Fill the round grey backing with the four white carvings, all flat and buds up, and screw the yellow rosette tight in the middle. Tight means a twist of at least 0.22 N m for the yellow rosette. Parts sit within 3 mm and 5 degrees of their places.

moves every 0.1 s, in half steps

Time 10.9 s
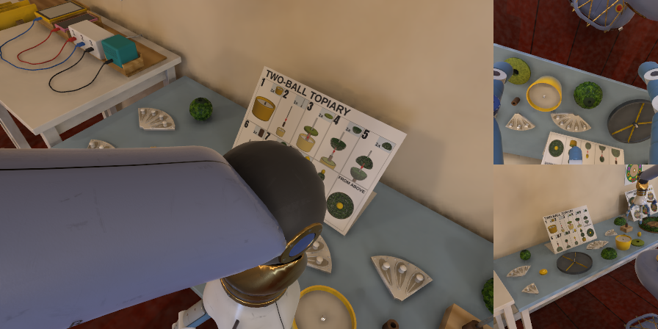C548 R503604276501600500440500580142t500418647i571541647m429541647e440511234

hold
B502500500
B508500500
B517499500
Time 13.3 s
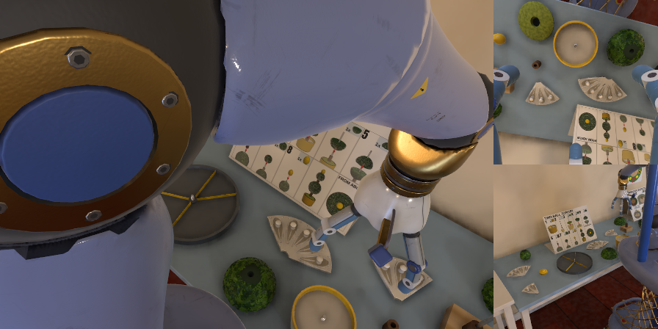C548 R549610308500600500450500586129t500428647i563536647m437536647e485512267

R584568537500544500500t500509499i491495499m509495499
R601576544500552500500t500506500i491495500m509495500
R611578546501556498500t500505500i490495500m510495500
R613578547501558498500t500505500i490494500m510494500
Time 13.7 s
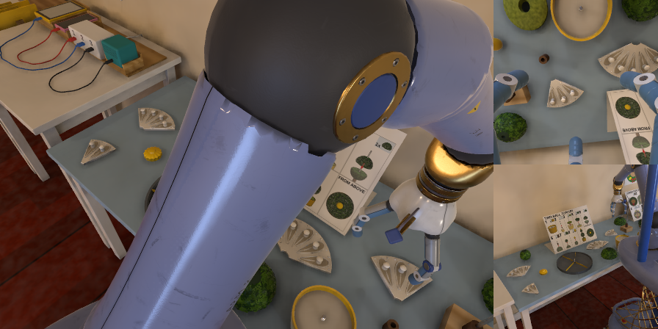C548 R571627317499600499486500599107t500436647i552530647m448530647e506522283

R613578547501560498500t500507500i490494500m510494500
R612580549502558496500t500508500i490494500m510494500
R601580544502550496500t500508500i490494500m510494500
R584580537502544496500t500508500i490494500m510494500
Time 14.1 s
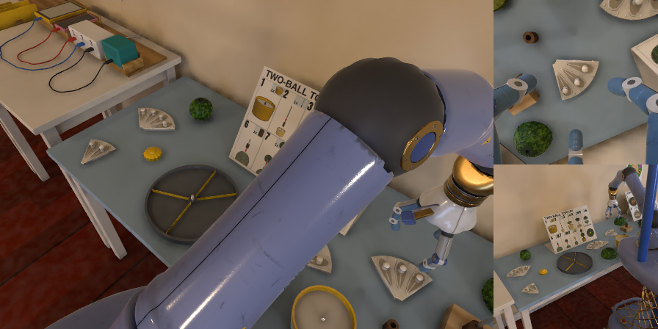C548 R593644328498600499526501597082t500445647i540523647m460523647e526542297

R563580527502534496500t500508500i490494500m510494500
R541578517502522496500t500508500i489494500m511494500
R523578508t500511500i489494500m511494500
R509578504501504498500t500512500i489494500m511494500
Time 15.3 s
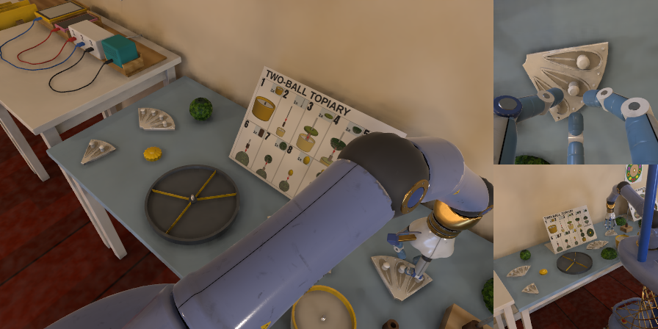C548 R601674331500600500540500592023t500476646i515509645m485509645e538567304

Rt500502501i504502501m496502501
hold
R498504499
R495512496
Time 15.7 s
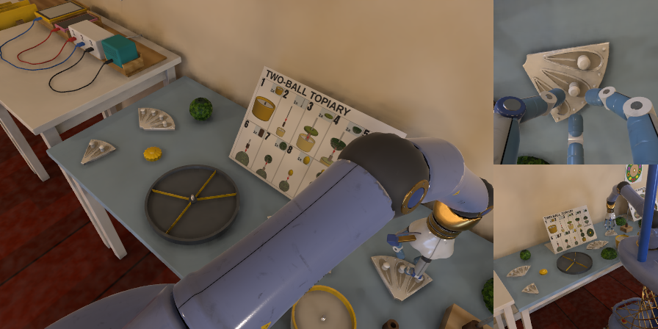C548 R601675331500600500540500592028t500478647i519510646m481511646e538568304

R495522496t500505500i497498501m503498501
R497528497i496498500
R500526500t500506500i496498500m504498500
R500518500t500506500i495498500m505497500
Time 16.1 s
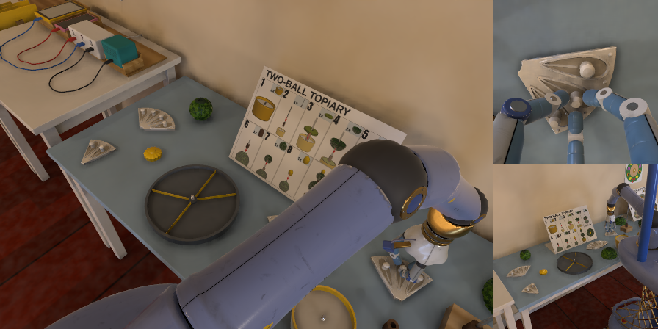C548 R600680330500600500540500592019t500484647i516509647m485509647e539570304

R500510500t500505500i496498500m505497500
R500506500t500506500i495497500m505497500
Rt500500499i500500499m505497500
Rt500501499i498499499m502499499
Rt500505498i494497497m505497497
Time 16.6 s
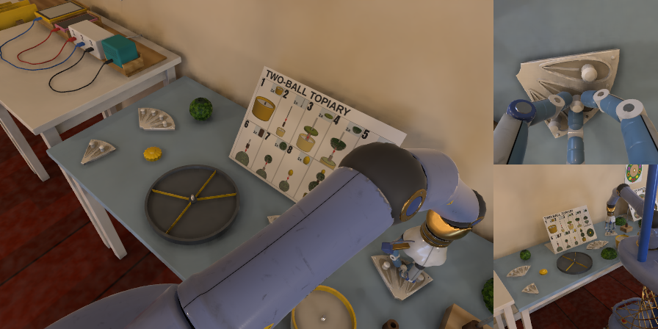C548 R600681330500600500540500592012t500487647i514508647m489506648e539572305

Rt500508497i491495496m507496495
R498496499t500506498i493496497m506497497
R500490500
R500478500m506497497
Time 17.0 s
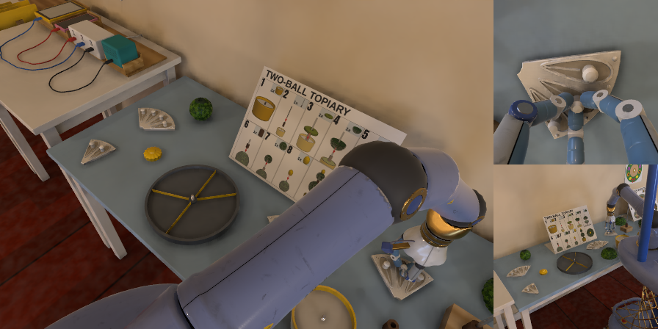C548 R600680330500600500540500592009t500489647i512507647m490506647e539571304

R500466500i493495497
R498460499
R500464500t500506497i492495496m507496496
R500476500i491494495m508495495
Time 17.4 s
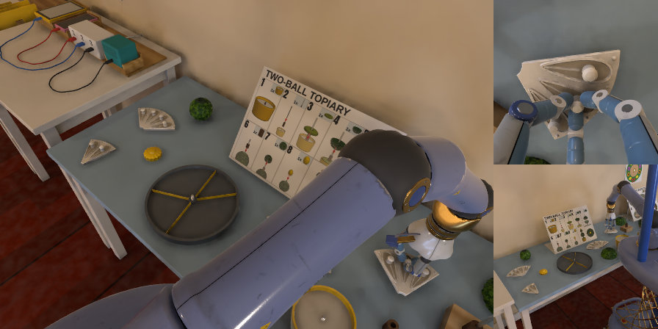C548 R600673330500600500540500592009t500489647i512507647m490506647e537566304

R500490500t500507496
hold
R501498498t500507497m508496496
hold
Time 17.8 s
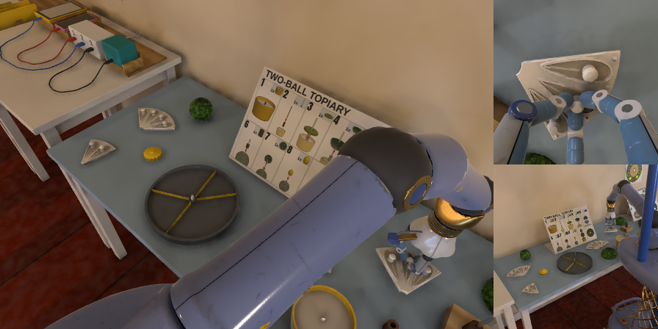C548 R600672330500600500540500592009t500489646i512507647m490506646e537565304

hold
R500488500
R497478501
R488478503500494500500
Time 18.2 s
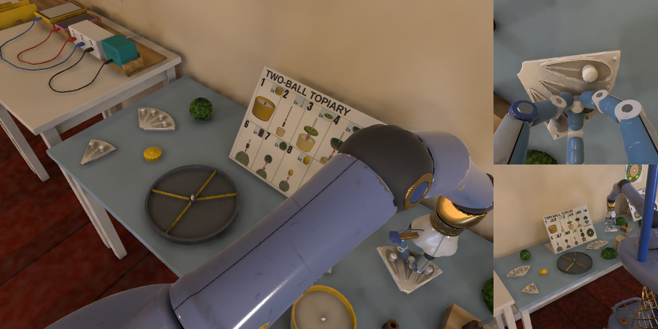C548 R600669330500600500540500592009t500489647i512507647m490506646e536563303

R474484508500488500500
R451492515500478500500
R429496520499468502500
R408498528499458502500
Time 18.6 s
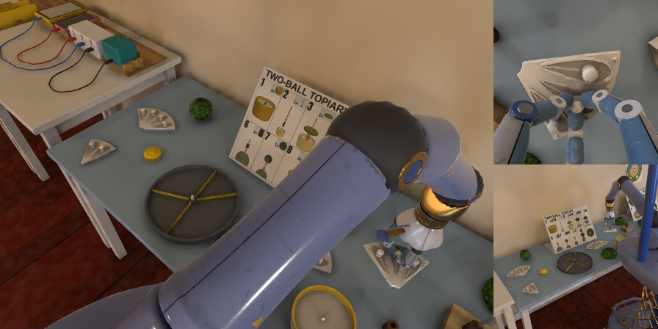C548 R590668333500600500525500597009t500489647i512507647m490506646e531556304

R393498532499450502500
R386498533499446502500
R383498534499446502500
R383500534499446502500
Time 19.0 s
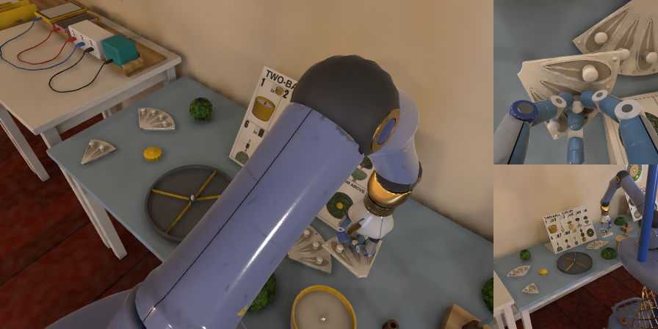C548 R566667340500600500486500599009t500489647i512507647m490506646e521545306

R384500533498446504500e449472516
R383498534498446504500
R383498534499446502500
R386500533499446502500
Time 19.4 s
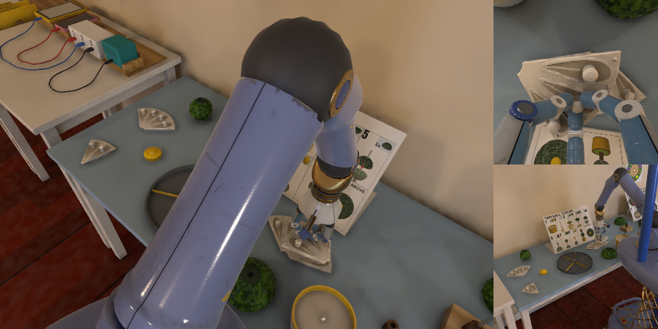C548 R540667347499600499447501585009t500489647i512507647m490506646e510540309

R383500534499446502500
R382500536499446502500
R383498534499446502500
R386498533497446501500
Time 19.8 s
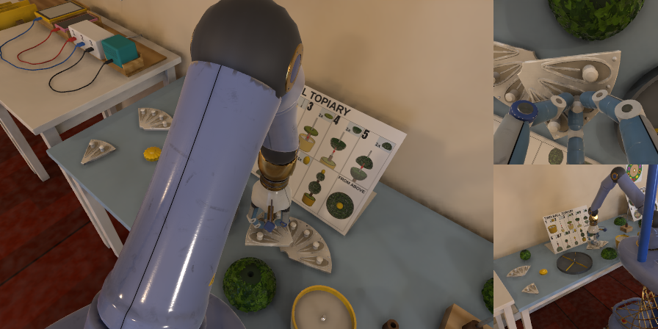C548 R515667354500600498418501557009t500489647i512507647m490506646e499537313

R383500534497446501500
R383500534499448502500
R383498534499446502500
R386498533500446500500e440506521
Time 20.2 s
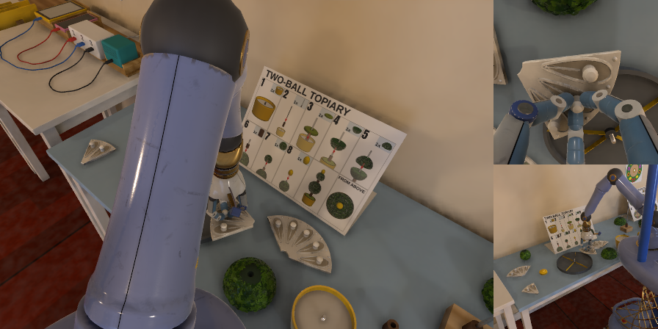C548 R489667361500600497402501519009t500489647i512507647m490506646e487537317

R384500533500446500500
R383500534500446500500
R388498532500448500500
R401498529499454502500
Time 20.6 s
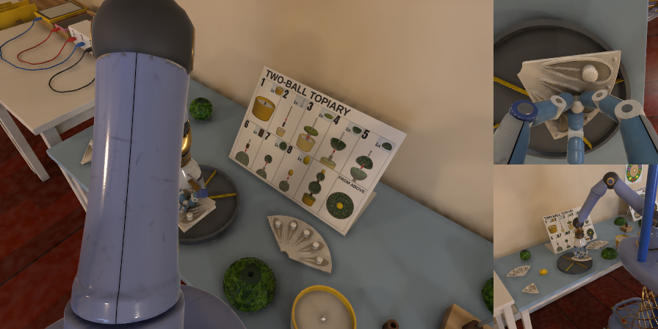C548 R464667368502600497402502479009t500489647i512507647m490506646e475540322

R417500523499462502500
R442502517502474501500
R461502513502482501500
R482508505
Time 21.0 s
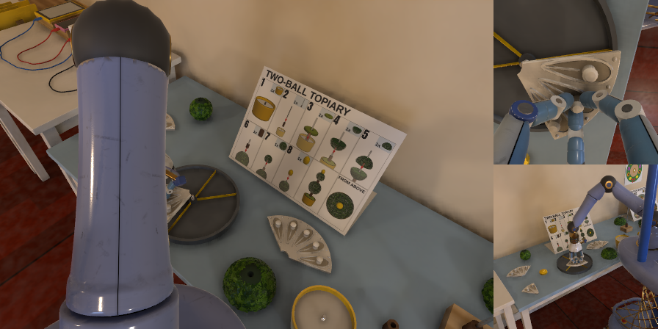C548 R450668372503600497409501458009t500489647i512507647m490506646e469544324

R495514502500496500500
R500510500
Ri491494495m508497496
hold
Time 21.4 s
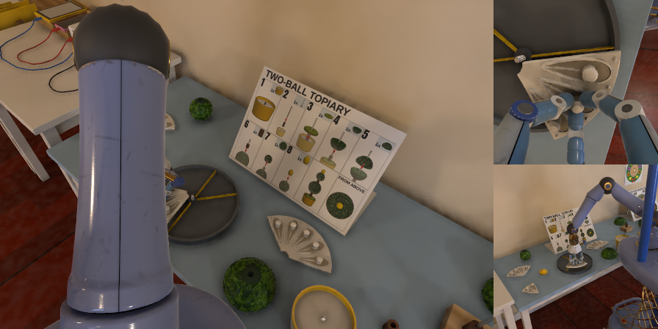C548 R449670372503600497410501457009t500489647i512507647m490506646e469545325

hold
R498506499503502499500
R495514497503502497500
R496520498503502497500
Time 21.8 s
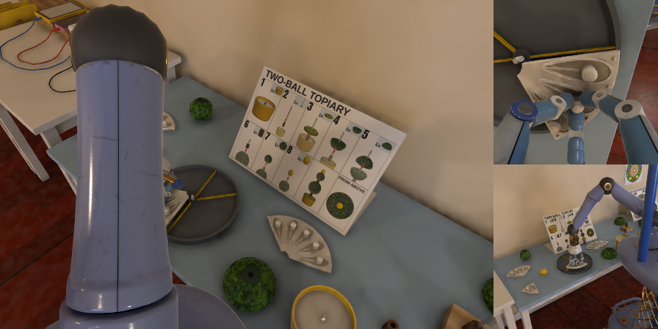C548 R449671372504600498410503457009t500489647i512507647m490506646e467545326

R498524499
R500520500
R500516500
R500512500
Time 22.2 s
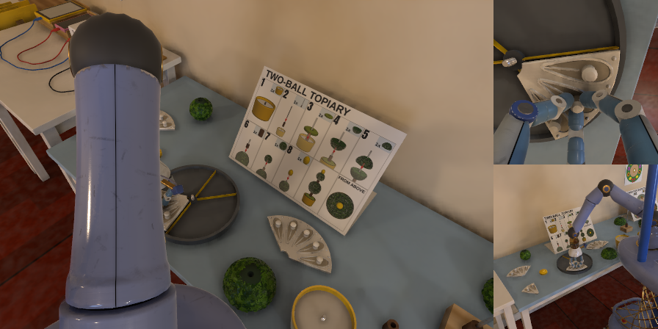C548 R449676372504600499409503458009t500489647i512507647m490506646e466548327

R500510500
R500508500
R500506500t500505497i493495496m505497497
Rt500502499i498498499m502499499
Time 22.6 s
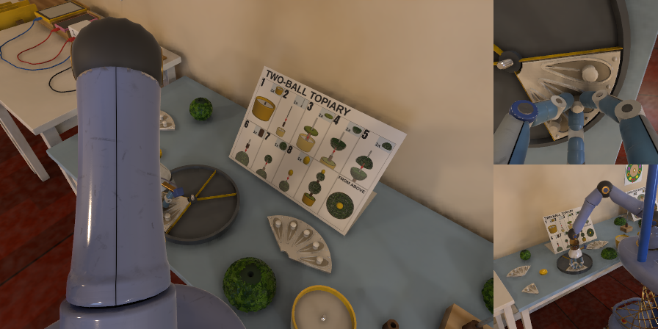C548 R449678372504600499409503458009t500489647i512507647m490506646e466549328

R500498500t500499500i501500500m499500500
Rt500499500i501501500m499501500
Rt500498500i502501500m498501500
Rt500498500m498501500
Rt500494500i505503500m495503500
Rt500491500i506504500m493504500
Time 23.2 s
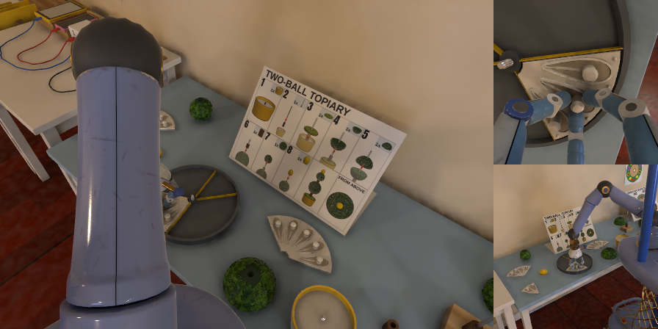C548 R449678372504600499409503458019t500483647i516509647m485508646e466549328

Ri504503500
hold
hold
R501486498
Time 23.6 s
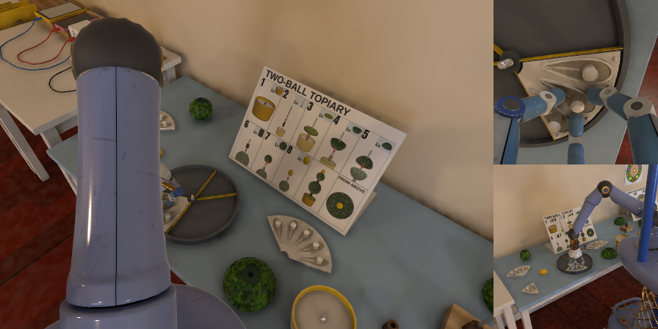C548 R449678372504600499409503458029t500477647i519511647m481511647e466549328

R501472498
R505460498
R512456497500502500500
R532466493500508500500
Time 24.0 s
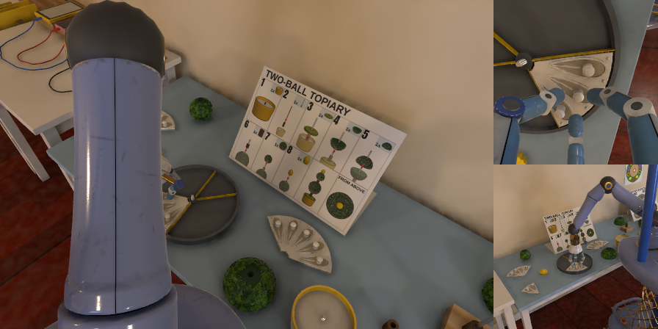C548 R451669371504600499409504459029t500477647i519511647m481511647e468544325

R553484491500512500500
R579496486499518502500
R599500481499522502500
R614500477499524502500e553488485
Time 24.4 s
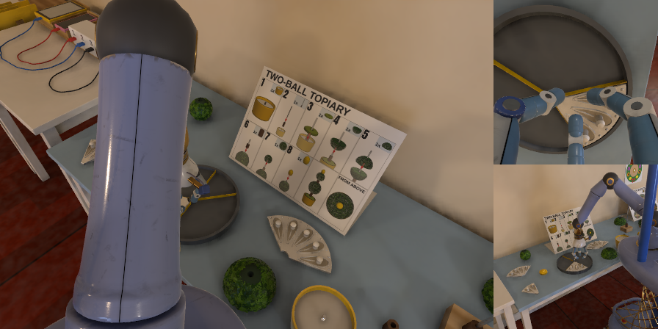C548 R469668368503600499404503473029t500477647i519512647m481511647e477540322

R618500477499526502500
R618498477500526500500
R623500477500526500500
R621500476500526500500
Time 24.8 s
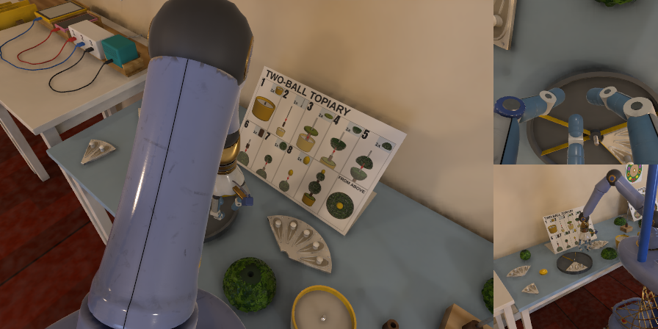C548 R495668364502600499400502492029t500477647i519512647m481511647e490539318

R621500476502528501500
R618500477502528501500
R621500476500526500500
R619500475500526500500
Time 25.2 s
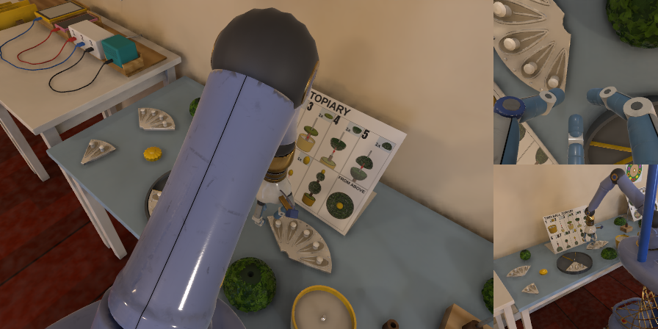C548 R522668359501600499401501512029t500477647i519512647m481511647e504540313

R616498478502526501500
R601500480502522501500
R582502485502518501500
R556512488500512500500
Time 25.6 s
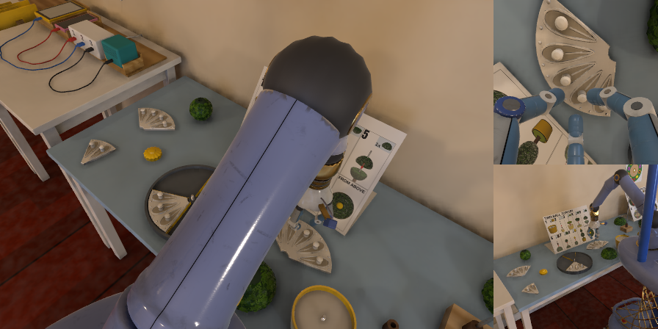C548 R542669356499600500404499528029t500477647i519512647m481511647e516544309

R534520493501508498500
R517522497
R504520500
hold
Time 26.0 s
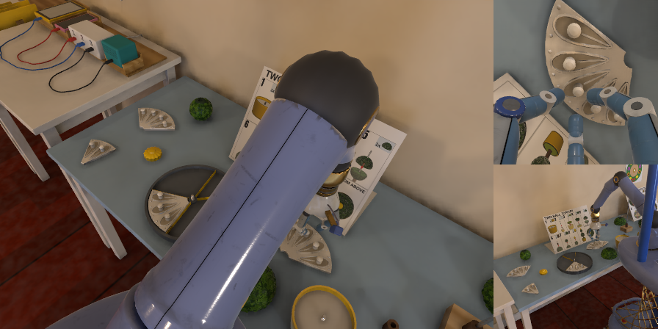C548 R545673355500600500405500530029t500477647i519512647m481511647e519547310

hold
R500500500
hold
R498502499
R497508497
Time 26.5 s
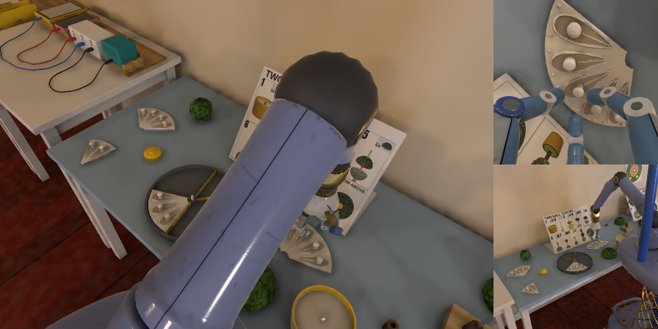C548 R545674355500600500405500530029t500477647i519512647m481511647e519548310

R495518496t500504500i497498500m502499500
R497528497t500506500i495497500m504497500
R498530499t500506500
R498522499t500506500i495497500m504497500
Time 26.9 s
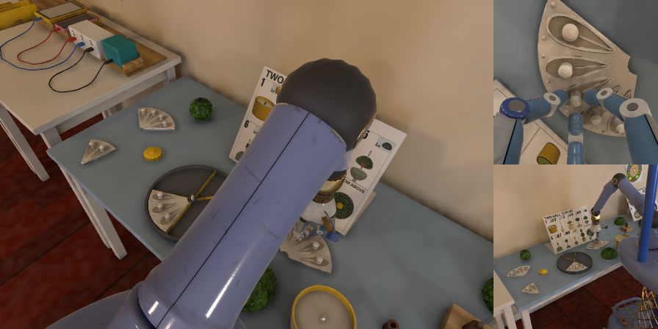C548 R544679354500600500405500530021t500483647i515509647m483509647e520551312

R500514500t500506500i495497500m505498500
Rt500506500i495497500m505498500
R500504500t500500499i495496500m505498500
Rt500502499i497498498m502499499
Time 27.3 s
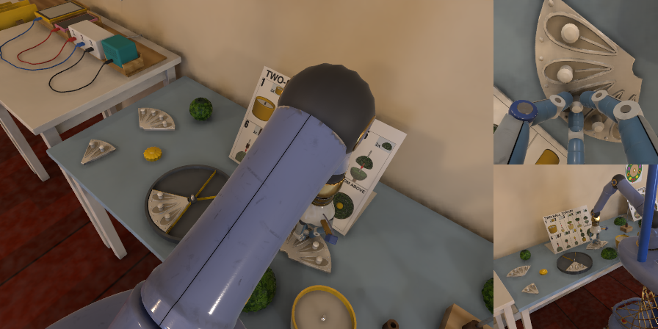C548 R544681354500600500405500530012t500487647i512507648m487508647e521552312

Rt500506497i493496495m506496496
Rt500510496i490495493m509494494
R501498498t500510495i488494493m511493493
R501492498t500509496i489494494m510494494
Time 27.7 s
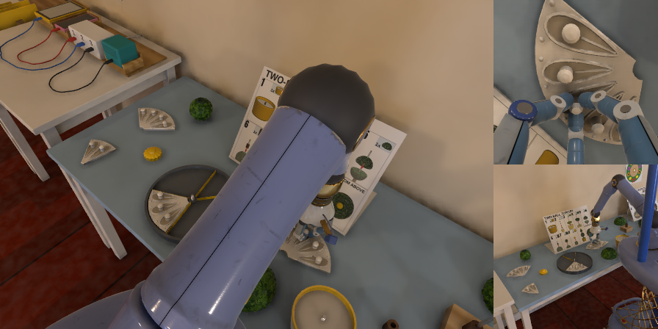C548 R544681354500600500405500530009t500489646i510506646m488507646e521552312

R500484500t500508496
R500472500
R500462500m510493494
R500460500e486474492
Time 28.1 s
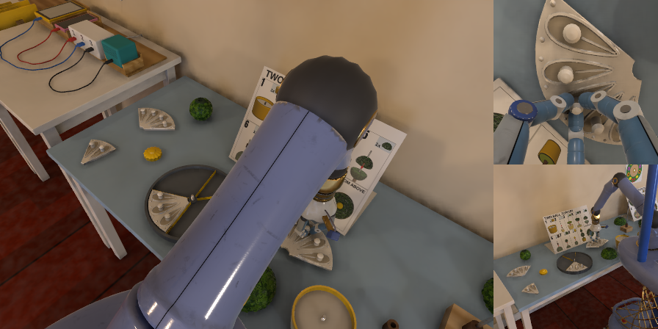C548 R545676354500600500405500530009t500489646i510506646m488507646e519549310

R498468499
R500482500
hold
hold
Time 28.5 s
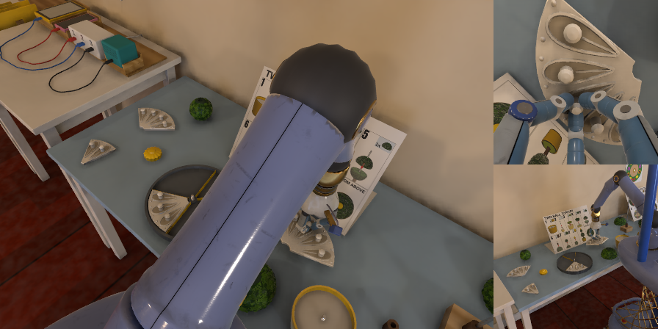C548 R544671354500600500405500530009t500489646i510506646m488507646e518546309

hold
R500486500
R497472501500502500500
R486460502499510502500
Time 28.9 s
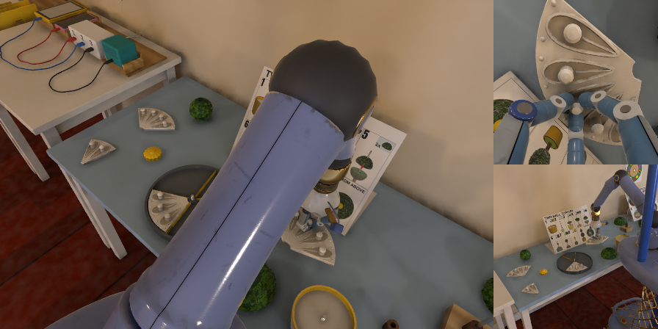C548 R544669354500600500405500530009t500489646i510506646m488507646e517544308

R472456505499520502500
R449468505497538501500
R428486509497554501500
R406496514499570502500
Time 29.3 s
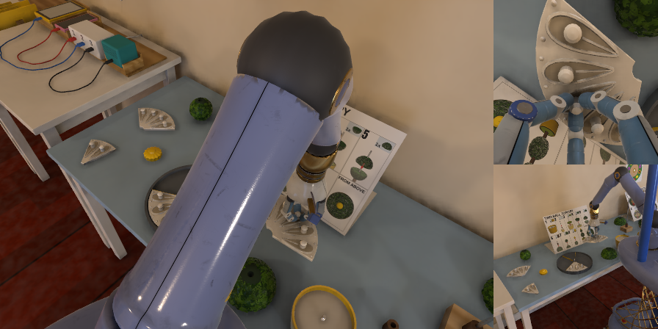C548 R534662356499600500416500555009t500489646i510506646m488507646e508538309

R390498515499582502500
R382498516497588501500
R381498516498590504500
R383498515498588504500e413490517
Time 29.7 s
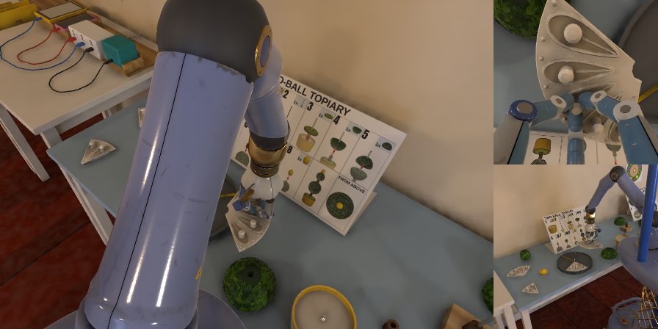C548 R509662359498600500466499594008t500489646i510506646m488507646e491534313

R386500514498586504500
R397502514501578503500
R414506511501566503500
R438520507501548503500
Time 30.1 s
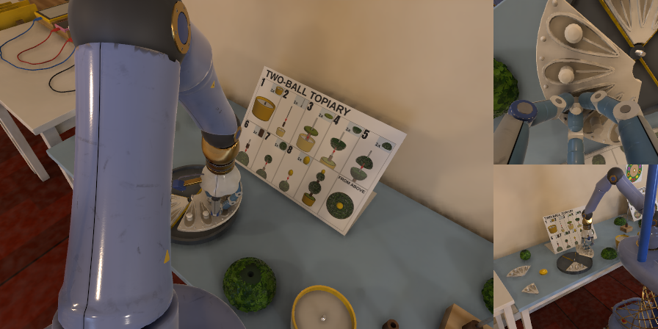C548 R487663361497600502523499597008t500489646i510506646m488507646e474533315

R460532506500532500500
R479530502500516500500
R493522501
R500512500
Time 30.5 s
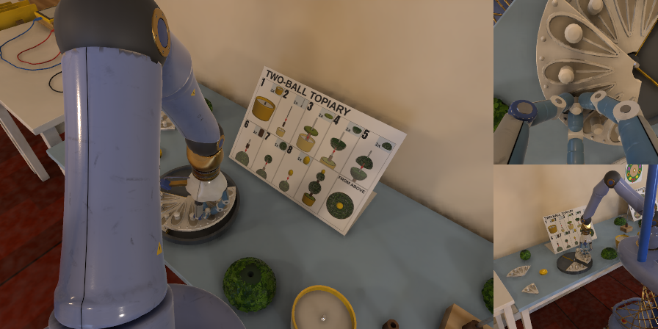C548 R481669362497600502538499593008t500489646i510506646m488507646e470537319

hold
hold
R501498498
hold
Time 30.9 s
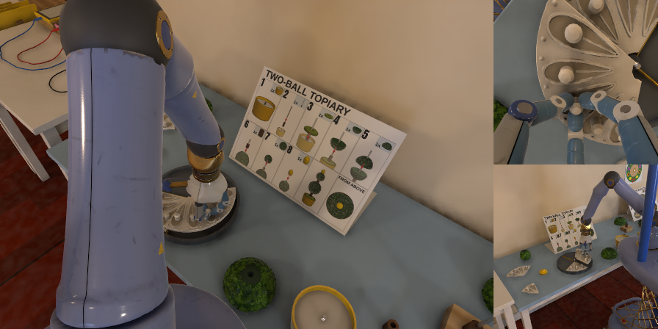C548 R481670362497600502538499593008t500489646i510506646m488507646e471537319

R504506502502498501500
R505512503
R505520503
R500524500
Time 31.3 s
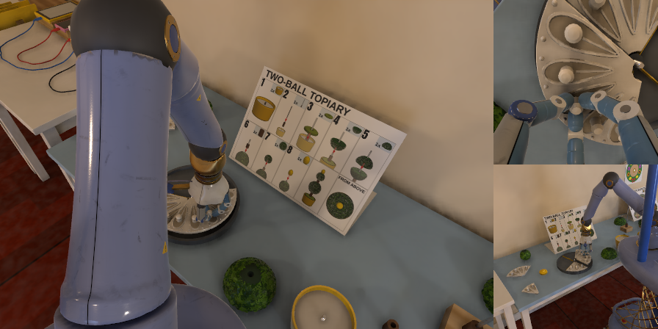C548 R482672362496600503537499593008t500489646i510506646m488507646e472539321

R500520500
R501514498
R501510498
R500510500
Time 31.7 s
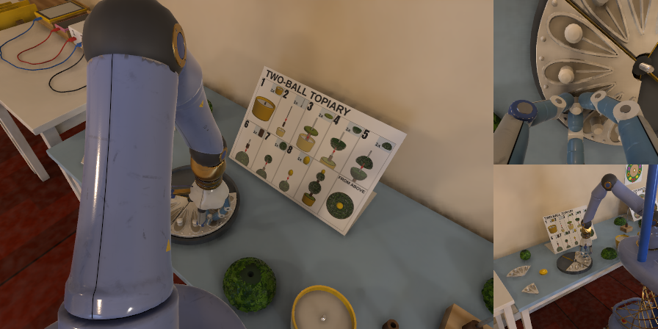C548 R482676362496600503537499593008t500489646i510506646m488507646e473542323

R500508500
R500506500t500506498i492495496m508495496
Rt500502499i497498499m503498499
Rt500499500i501500500m499500500
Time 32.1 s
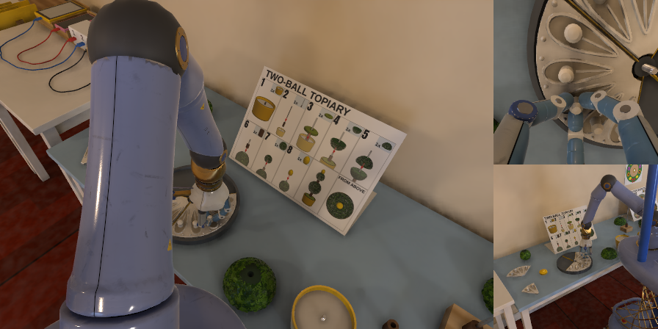C548 R482678362496600503537498593009t500489647i511506647m488507646e473543324

Ri501501500m499501500
Rt500498499i501501499m498501499
Rt500498499i502501499
Rt500493500i505503500m495503500
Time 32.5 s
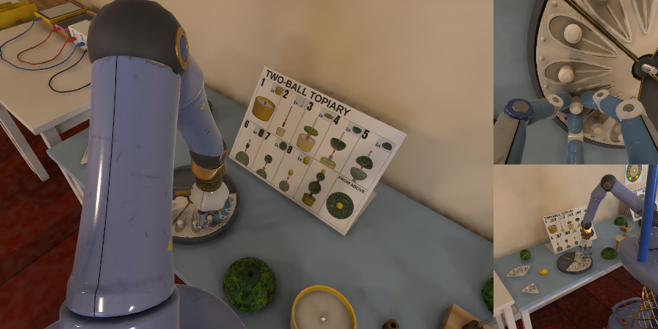C548 R482678362496600503537498593015t500486646i513508646m486508646e473543324

Rt500492500i507504500m493504500
Rm495503500
Rm498501500
R501492498
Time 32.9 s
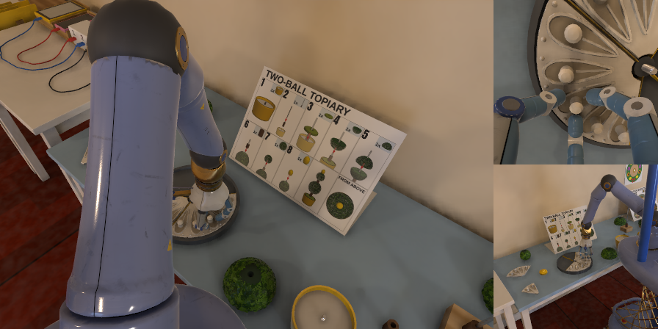C548 R482677362496600503537498593028t500478646i519511647m480511646e473543324

R501480498t500499501m500500501
R496462498
R491442500
R486440498
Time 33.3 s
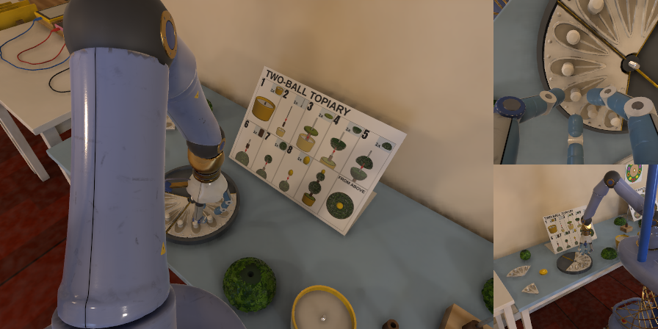C548 R481668362496600504537498593029t500477647i519511647m480511647e472537319

R479458497
R483478499
R489492499
hold
